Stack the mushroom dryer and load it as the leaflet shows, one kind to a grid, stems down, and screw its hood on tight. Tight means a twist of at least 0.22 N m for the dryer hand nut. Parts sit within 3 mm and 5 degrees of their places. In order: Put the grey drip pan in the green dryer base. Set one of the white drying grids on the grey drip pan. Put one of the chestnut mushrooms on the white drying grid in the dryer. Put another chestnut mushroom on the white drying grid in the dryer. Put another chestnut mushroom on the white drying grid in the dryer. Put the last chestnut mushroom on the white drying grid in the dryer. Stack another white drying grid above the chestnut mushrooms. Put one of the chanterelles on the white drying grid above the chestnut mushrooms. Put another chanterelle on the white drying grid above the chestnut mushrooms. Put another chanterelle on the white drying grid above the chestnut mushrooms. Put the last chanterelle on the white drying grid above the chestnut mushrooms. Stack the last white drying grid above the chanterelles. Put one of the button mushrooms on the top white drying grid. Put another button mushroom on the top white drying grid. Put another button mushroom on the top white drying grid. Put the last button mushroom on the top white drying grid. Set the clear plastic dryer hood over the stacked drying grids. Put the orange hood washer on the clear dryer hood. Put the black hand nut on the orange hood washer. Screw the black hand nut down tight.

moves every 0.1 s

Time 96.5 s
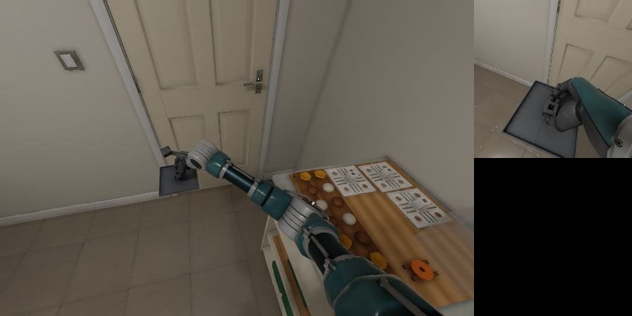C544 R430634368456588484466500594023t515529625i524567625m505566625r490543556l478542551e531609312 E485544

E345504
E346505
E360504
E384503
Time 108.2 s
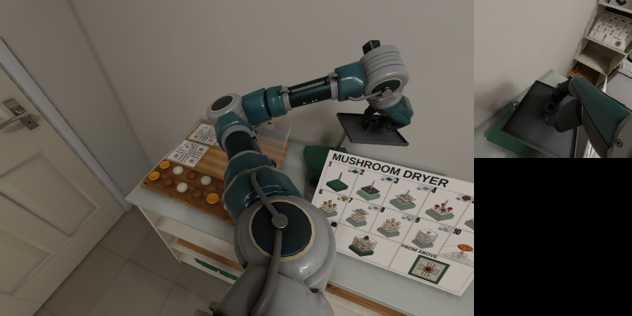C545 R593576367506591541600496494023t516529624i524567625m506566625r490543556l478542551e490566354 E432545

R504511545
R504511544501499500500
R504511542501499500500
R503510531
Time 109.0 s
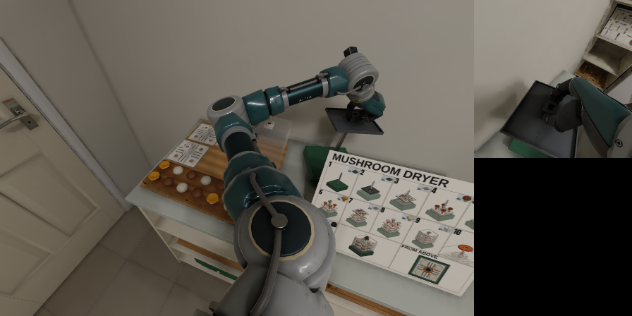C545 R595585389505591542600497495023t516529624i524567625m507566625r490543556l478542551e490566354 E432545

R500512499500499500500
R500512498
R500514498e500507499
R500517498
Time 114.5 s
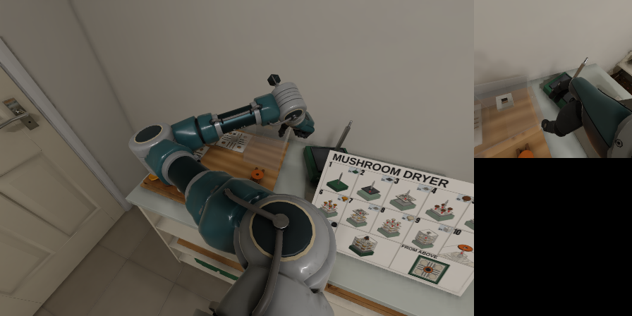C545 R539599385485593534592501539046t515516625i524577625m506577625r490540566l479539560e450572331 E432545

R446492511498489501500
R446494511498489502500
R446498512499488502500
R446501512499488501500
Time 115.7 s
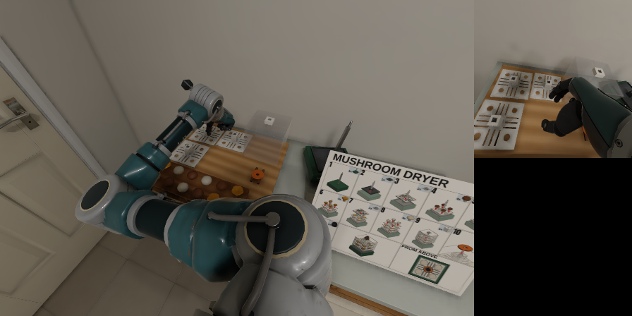C545 R472608399470594516563507577046t515516625i524577625m506577625r490540566l479539560e434583302 E432545

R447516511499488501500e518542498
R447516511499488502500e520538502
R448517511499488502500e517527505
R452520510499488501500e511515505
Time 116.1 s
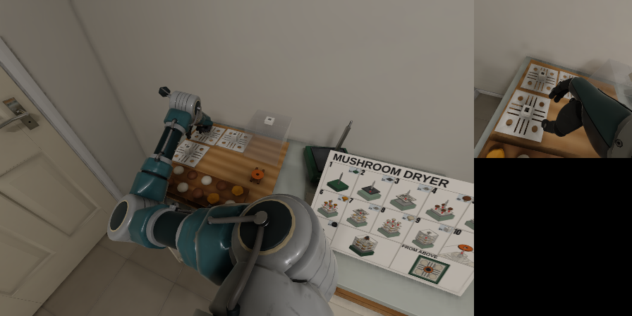C545 R450616404466594509549510587046t515516625i524577625m506577625r490540566l479539560e441598301 E432545

R462527508499488501500
R474534506499489502500
R488536503499491502500
R497531501500493501500
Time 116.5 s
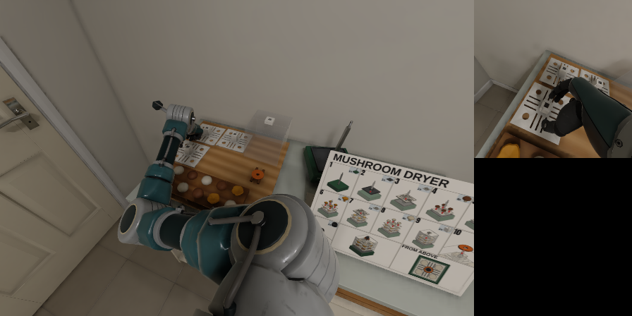C545 R440630406464593501536512592046t515516625i524577625m506577625r490540566l479539560e444602301 E432545

R501519499
hold
hold
hold
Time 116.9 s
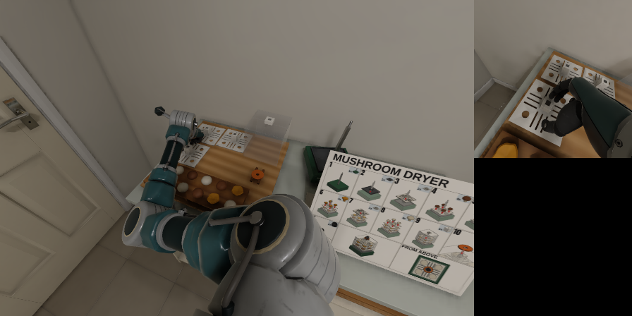C545 R440633406464593501534512593046t515516625i524577625m506577625r490540566l479539560e446605301 E432545

R501499500500499500500
hold
R501498500501500501500
R501498500503501502500
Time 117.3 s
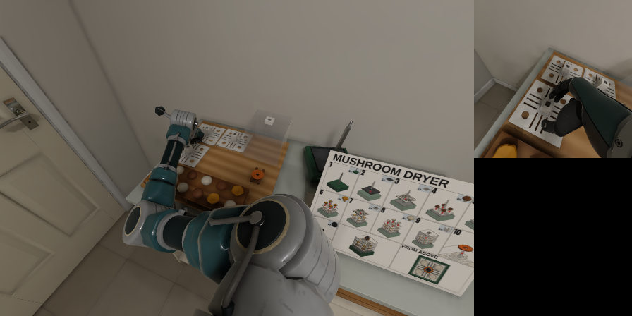C545 R440633406464593501533512594046t515516625i524577625m506577625r490540566l479539560e446605301 E432545

R501497503507502503500
R501496506510504505500
R501495507511504506500
R501497506508503505500e506509496
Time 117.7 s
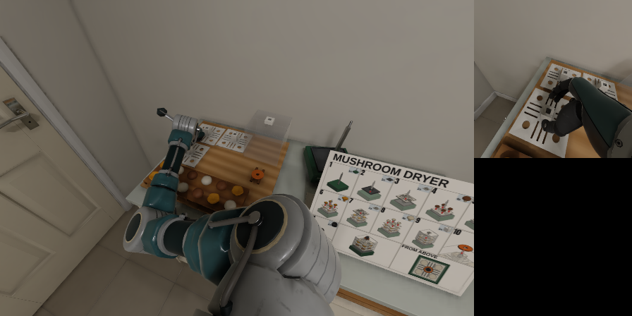C545 R440632409459590513537503593046t515516625i524577625m506577625r490540566l479539560e446607299 E432545

R500498503505502503500e507509499
hold
hold
hold
R501504499
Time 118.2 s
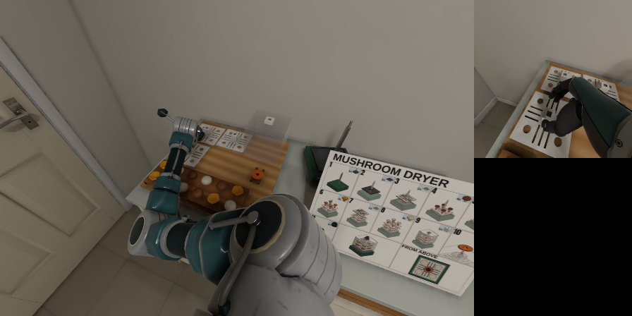C545 R440631410457588518538500592046t515516625i524577625m506577625r490540566l479539560e448609298 E432545

R501510499e509509501
R500517498e515516500
R500520498t500503500i500498500m500497500e514515499
R500518498t500509500i500492500m500491500
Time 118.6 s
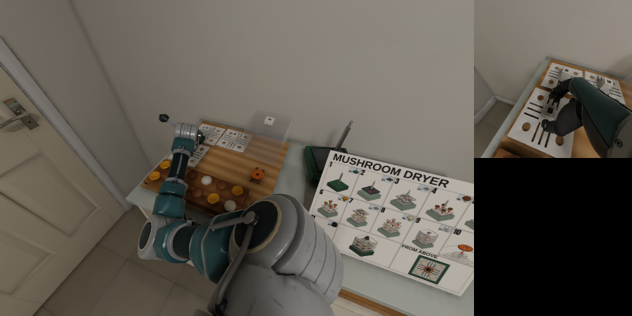C545 R440638410457588518538500592045t515517625i524577625m506576625r490540566l479539560e452614297 E432545

R500513499t500512500i500488500m500488500
R500507498t500512500i500488500m500488500
Rt500501500i500499500m500499500
Rt500505498i499500499m500499498r500500499l500500499
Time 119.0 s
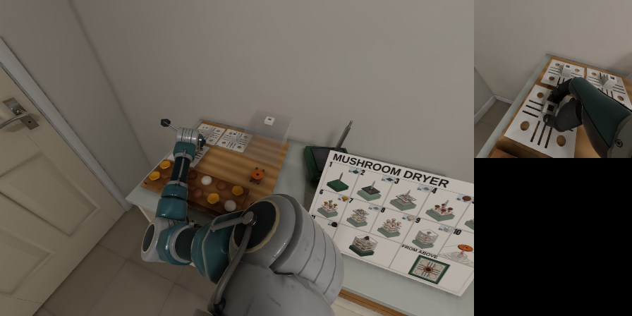C545 R440641410457588518539500592026t515526625i524567626m507567626r490540566l479539560e453615297 E432545

Rt501513495i499496498m499495496r500500497l501500497
R501496499t501517494i499493497m499492496
R501490499t501515495i499493498r500500497l501500497
R501481499t501516495i499491498m500490497r500500497l500500497
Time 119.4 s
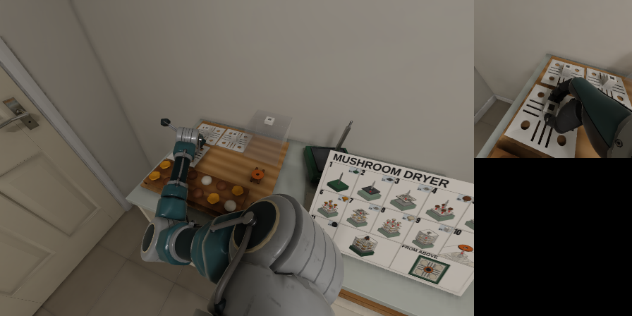C545 R440640410457588518538500592023t515529623i523567624m506567624r491540563l479539557e453615297 E432545

R500476499
R501477499t501516496r500500497l500500498
R501483499l500501498
R501490499r499501497l500501498
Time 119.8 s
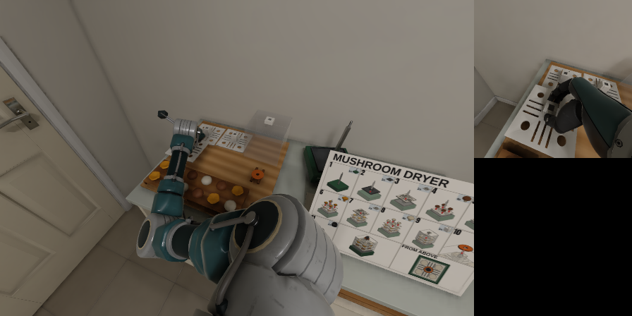C545 R440632410457588518538500592023t515528624i523566625m506566625r491540559l479540554e451612298 E432545

R501495499
Rt501517495l500501498
Rr500501499
R501498498501501500500
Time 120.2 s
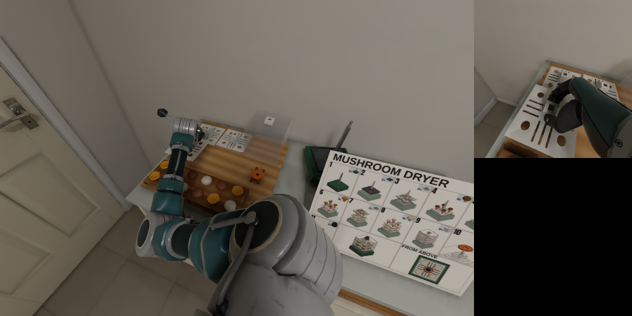C545 R440631410457588518538500592023t515528624i523566625m506566625r490541557l478541551e451612298 E432545

R503492497501503500500
R505483495500506500500r500501499l500501499
R509467492500510500500e497496502
R512454489500515500500e494492502
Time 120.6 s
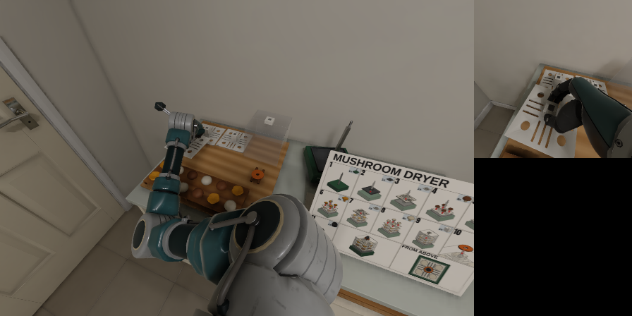C545 R442625409458588522546500589023t515528624i523566625m506566625r490542556l478542551e449611297 E432545

R516447487500518500500e494490506
R515443486500519500500e492486509
R516443486500519500500e492483513
R516443487499519500500e497485520
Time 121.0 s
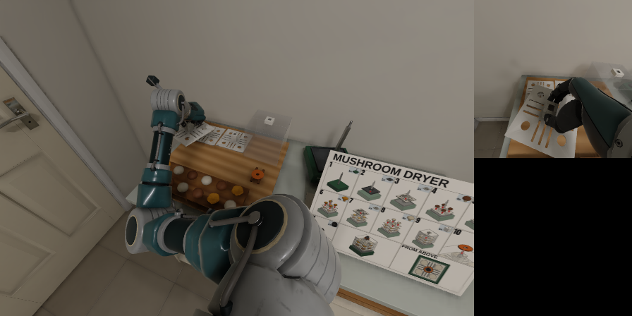C545 R449600404466588533569499572023t515528624i523566625m506566625r490542556l478542551e446606300 E432545

R517445487499519500500e505488527
R519448487500519500500e504485527
R523452486500517500500
R526457485500516500500
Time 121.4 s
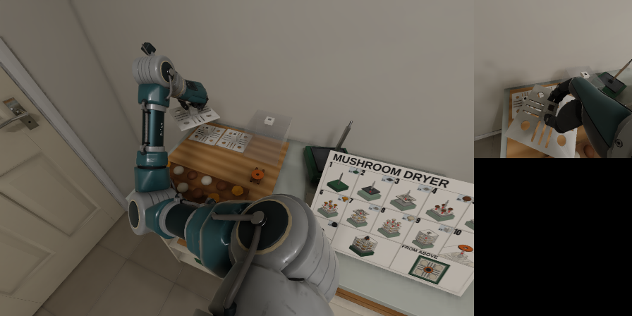C545 R457580399476588540585499552023t515528624i523566625m506566625r490542556l478542551e446600309 E432545

R530463484500514500500
R534469484499513500500e496481512
R539476484499511500500e498485511
R543482484500510500500
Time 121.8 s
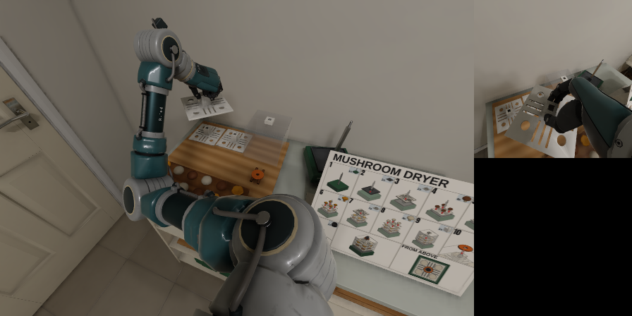C545 R469570394482588543592500538023t515528624i523566625m506566625r490542556l478542551e445592313 E432545

R547488483500509500500
R550492482500508500500
R554497482500507500500
R556501481500506500500e504495508
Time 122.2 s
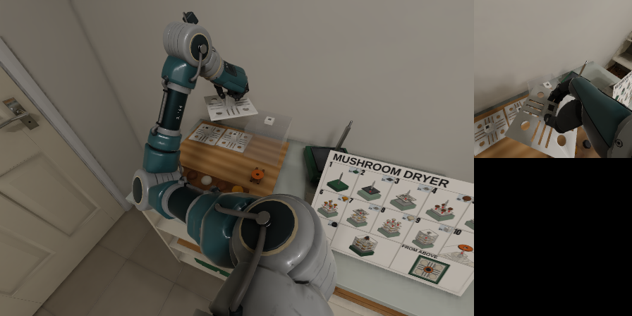C545 R492566387488588545596500527023t515528624i523566625m506566625r490542556l478542551e448592318 E432545

R556502481500506500500e501491507
R555502480499505499500e497484507
R556502481499506499500e503486514
R557502482500506500500e512490521
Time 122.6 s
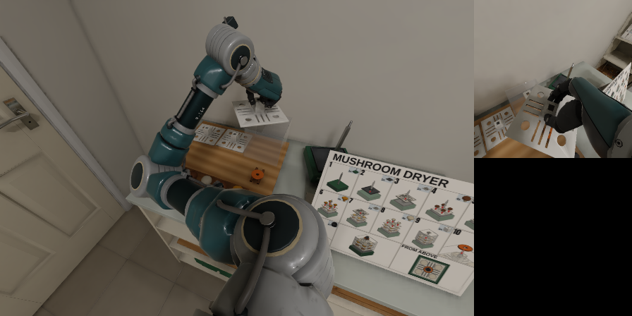C545 R512567381491589545598500520023t515528624i523566625m506566625r490542556l478542551e448586322 E432545

R557502482500506500500
R557502481500505499500
R556502481500506499500
R556502481500506500500
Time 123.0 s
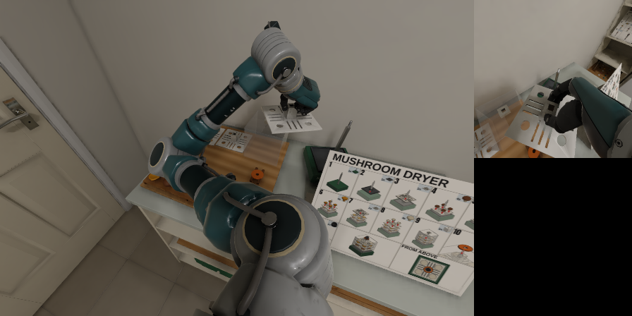C545 R538568373495589546599500511023t515528624i523566625m506566625r490542556l478542551e456582333 E432545

R556502481500506500500e534489529
R556502481500506500500
R557502481500506499500
R556502481500505499500
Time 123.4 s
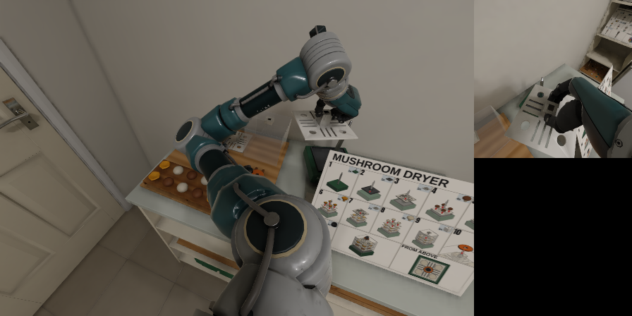C545 R561570366499589546600500504023t515528624i523566625m506566625r490542556l478542551e470577344 E432545

R556502481500505499500
R556501481501506500500e544486520
R554501482501506500500e546488516
R550501483500505500500
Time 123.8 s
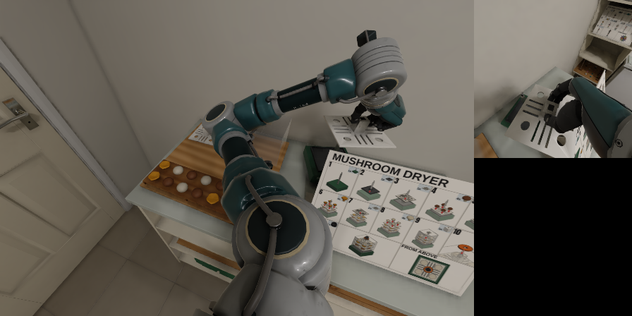C545 R581570360501588547600500497023t515528624i523566625m506566625r490542556l478542551e488570353 E432545

R539501487500504499500
R525501491500503499500
R511500495
hold
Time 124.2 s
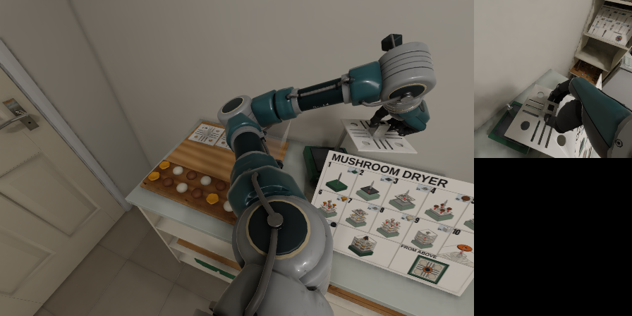C545 R593571356504589546600499493023t515528624i523566625m506566625r490542556l478542551e497567355 E432545

hold
hold
hold
R500500505
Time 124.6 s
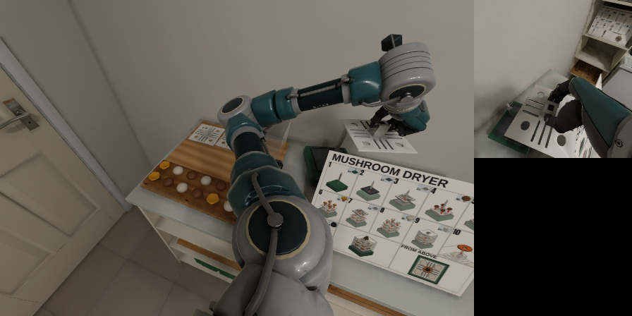C545 R593571356504589546600499493023t515528624i523566625m506566625r490542556l478542551e497567355 E432545

R500503512
R501507525
R502509535
R503511542501500501500
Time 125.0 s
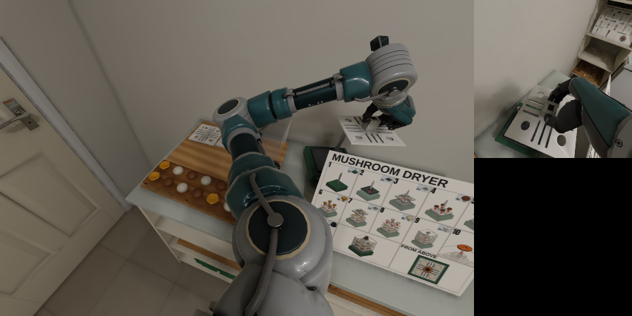C545 R593574368504589546600500493023t515528624i523566625m506566625r490542556l478542551e494568354 E432545

R503512544
R503512544
R503511541
R502509530501501499500
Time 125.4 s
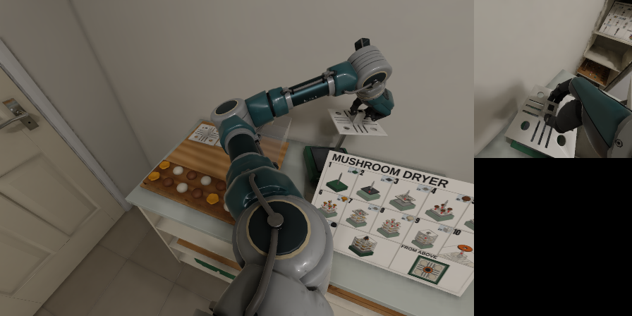C545 R595580386503588547600500493023t515528624i523566625m506566625r490542556l478542551e493569354 E432545

R501508517e500507499
R500509506
R501510500m499492498r500501500
R501512498
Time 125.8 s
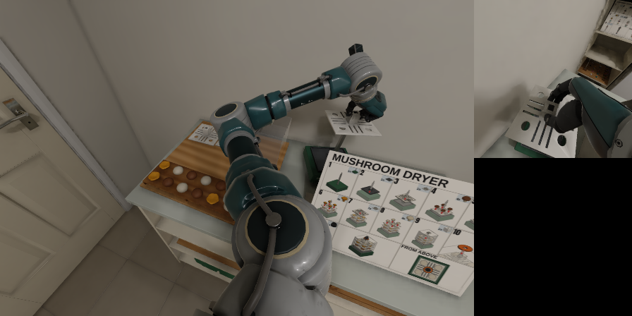C545 R595583389504588547600500492023t515528624i523566625m506566625r490543556l478542551e492571353 E432545

R500512498
R499513499
R500513499
R500518499
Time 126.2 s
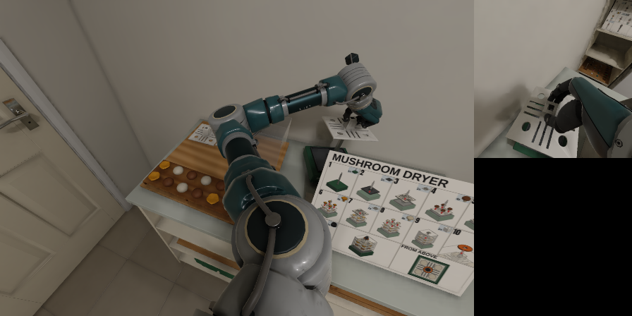C545 R595589389504588548600500492023t515528624i523566625m505566625r490543556l478542550e491572353 E432545

R501524499
R500531499
R500536500
R501539500
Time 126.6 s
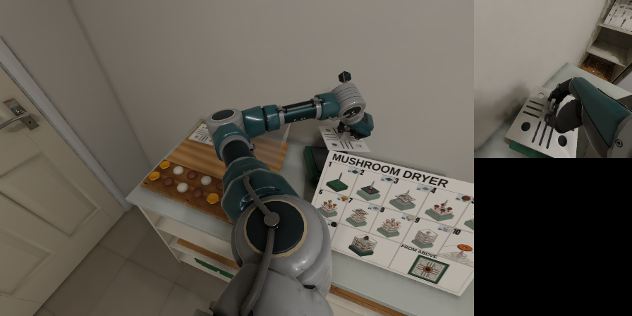C545 R595601389504588548600500492023t514528624i523566625m505566625r490543556l478542550e489574352 E432545

R501538500
R501538499
R500537499t503518494i500493498
R501532500
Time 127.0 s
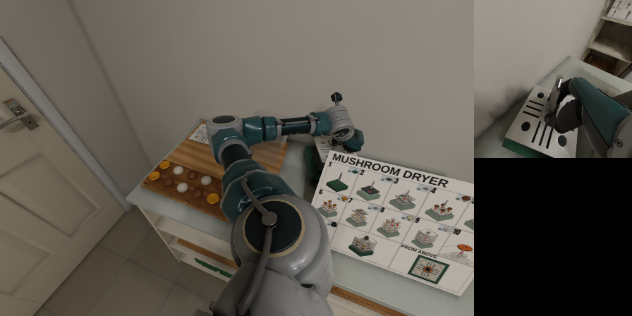C545 R595616389504588548600500492023t514528624i523566625m505566625r490543556l478542550e487577351 E432545

R501525500
R500517500
R500511500
hold
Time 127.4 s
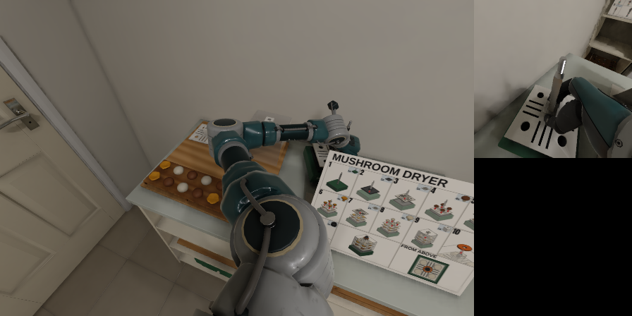C545 R595623389504588548600499492023t515527624i524565624m506565625r490543556l478542550e488579351 E432545

R500506501499499501500
hold
hold
Rt501514497i499495499m500495498
Rt500505499i500498499m500498499
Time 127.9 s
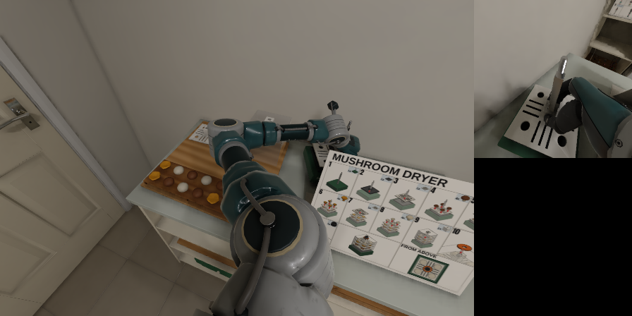C545 R595623389504588548600500493023t515527623i524565624m506565625r490543556l478542550e488579351 E432545

Rt500499500i500501500m500501500
Rt500499500i500501500m500501500
Rt500499500i500502500m500502500
Rt500498500i500503500m500502500
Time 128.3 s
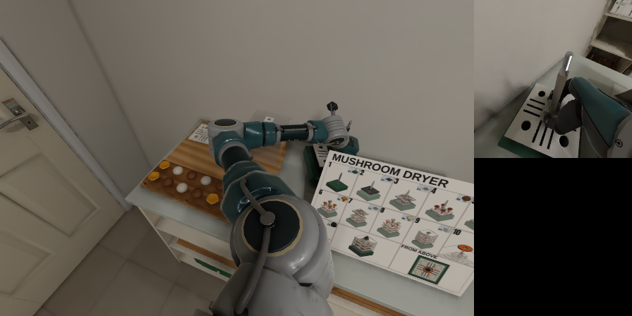C545 R595625389503588547600500493028t515525624i524567624m506567625r490543556l478542550e487580350 E432545

Rt500494500i500506500m500507500r500499501l500499501
Rt500492500i500508500m500509500r500500503l501497503
Ri500507501r500499504l500499504
Rr500497505l501498504
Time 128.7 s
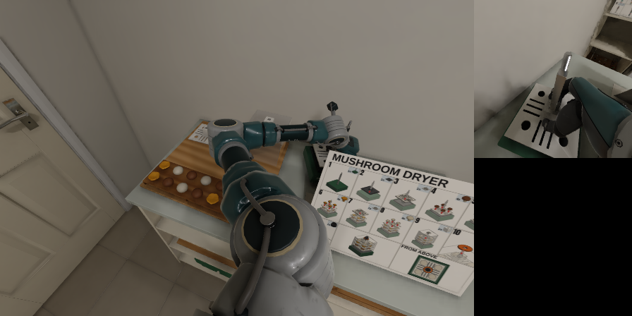C545 R595625389503588547600500493044t515518624i524576625m506576625r490542559l478540554e487580350 E432545

Rr500498506l501499505
hold
Rt500499501r500501503l500500503
Rr500500502
R501498498l500500501
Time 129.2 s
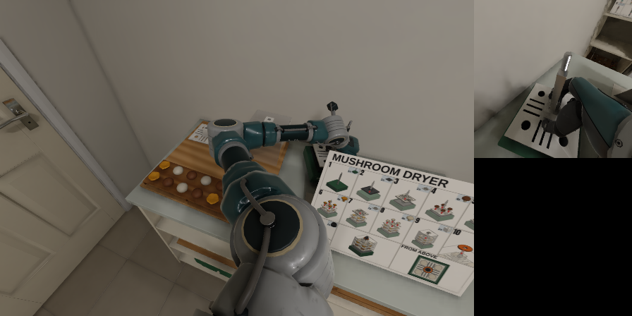C545 R595624389503588547600500493046t515516624i524577625m506577625r490541565l479539559e487580350 E432545

R500492496
R500483492
R499471488
R499461483
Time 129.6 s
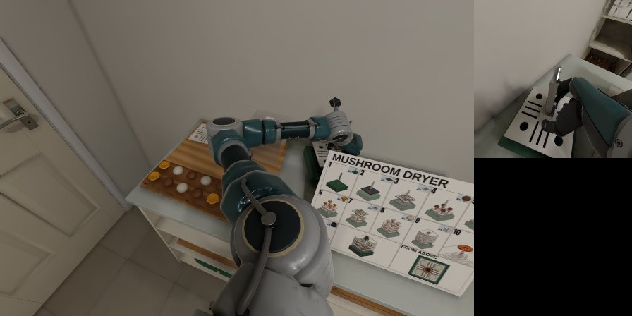C545 R595618387503588547600500493046t515516625i524577625m506577625r490540566l479539559e487578350 E432545

R497458479
R494461475499499500500e500496501
R485469470496497500500e492501498
R475478468494496499500i500501500m501501501
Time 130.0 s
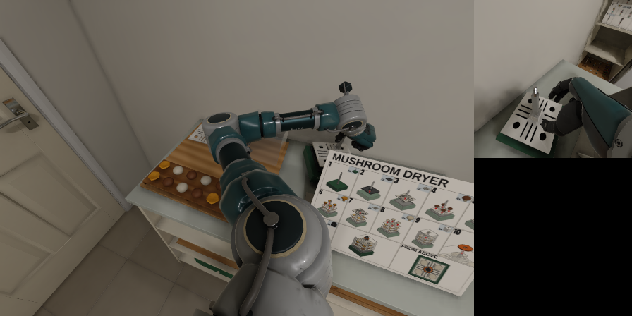C545 R592603377503589545600499494046t515516625i524577625m506577625r490540566l479539559e485576351 E432545

R462487476493496499500
R452493488492495499500m500501500
R445497498492495499500
R443499502492495499500
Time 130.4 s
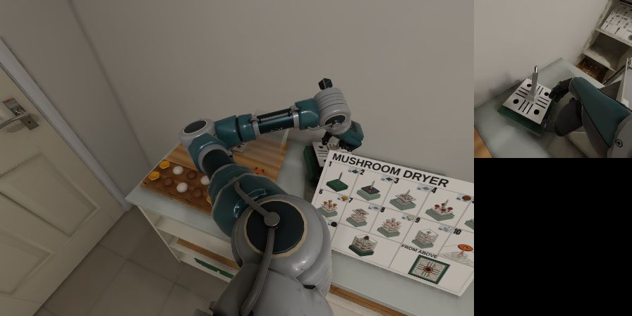C545 R574599371502593536600497501047t515516625i524578625m506578625r490540566l479539559e470578344 E432545

R443500503492495500500e456509469
R443499503492495500500
R444499502493496499500
R443500502493496499500
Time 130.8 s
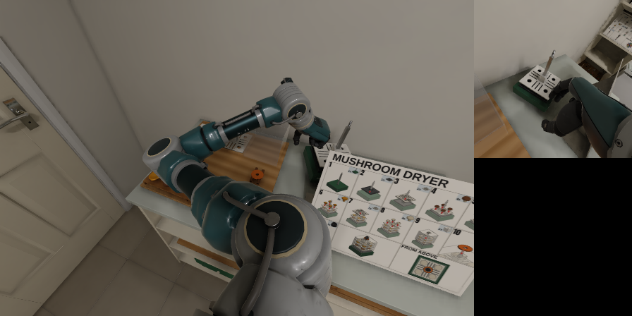C545 R553599372502596527600497506047t515516625i524578625m506578625r490540566l479539559e452582330 E432545

R444502503492495499500
R445504503492495500500
R446509503492495500500
R447513502493495499500
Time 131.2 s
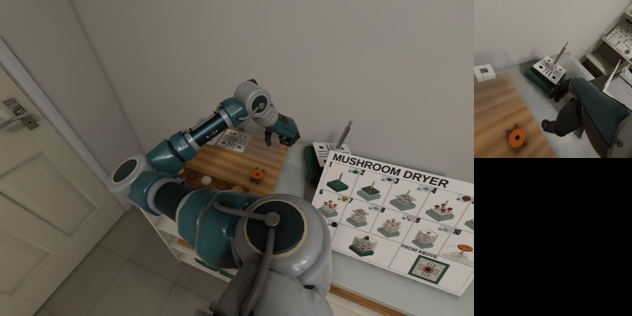C545 R528601373502599515599496514047t515516625i524578625m506578625r490540566l479539559e441583314 E432545

R448518502493495499500
R449522503493496499500e493519470
R449524503492496499500e504533475
R450526503492496499500e513542480
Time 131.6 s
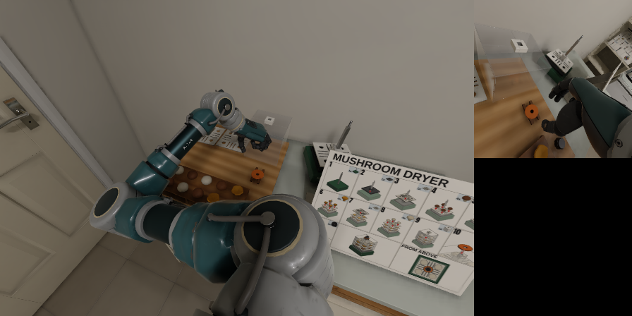C545 R506610374503600505598496520047t515516625i524578625m506578625r490540566l479539559e437591301 E432545

R450527503492495500500e518541484
R450527503493495500500e520536489
R450527502493495500500e521531495
R450527502493495500500e521527500
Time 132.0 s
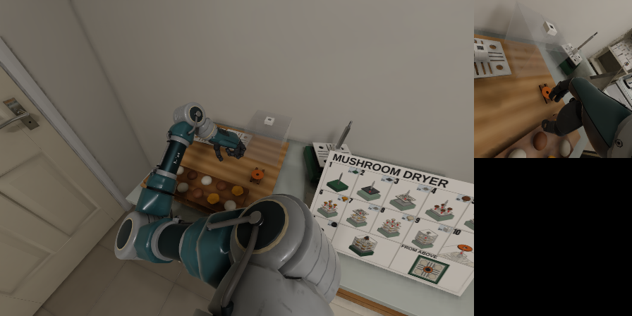C545 R486622375505600495596496527047t515516625i524578625m506578625r490540566l479539559e445607295 E432545

R450527503492495500500e521522506
R450526502492495500500e515513509
R450525498492496500500e508505507
R451523494493496501500e501499504
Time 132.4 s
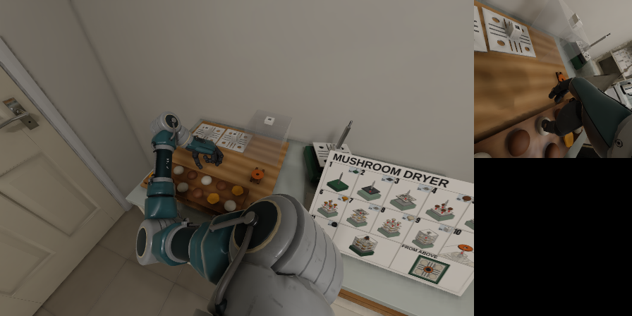C545 R468631375508599485595498532047t515516625i524578625m506578625r490540566l479539559e451613296 E432545

R457519491494496501500e498497502
R467514490495496501500e497497501
R482507493e498498501
R494501496
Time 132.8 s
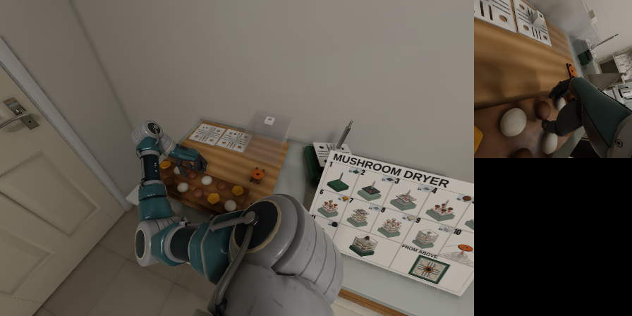C545 R452639372509597477593500537047t515516625i524578625m506578625r490540566l479539559e450612296 E432545

hold
hold
R500499499
hold
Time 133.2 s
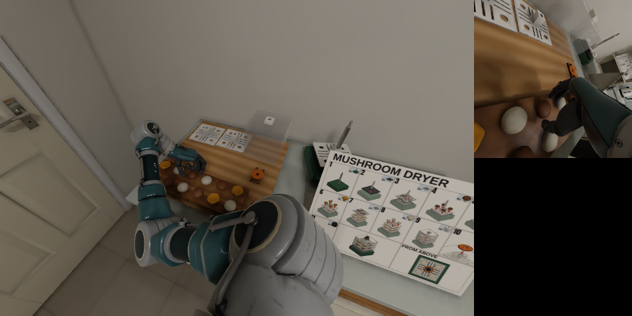C545 R451639372508597477593501537047t515516625i524578625m506578625r490540566l479539559e450612296 E432545

R500501499
R501505499
R500510499
R500515499500500499500
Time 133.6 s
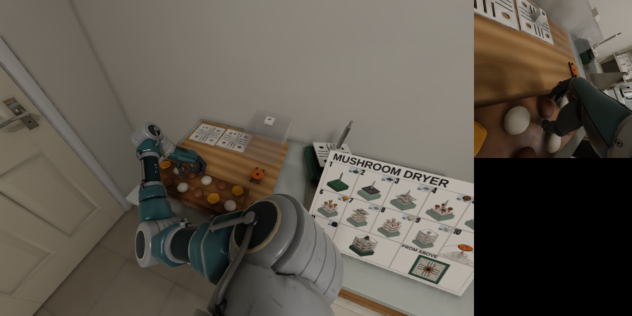C545 R451642372508597477593501537047t515516625i524578625m506578625r490540566l479539559e450613296 E432545

R499515499t500506500i500495500m500495500e508506503
R499516498
R499517498t500506499m500495500
Rm500495500
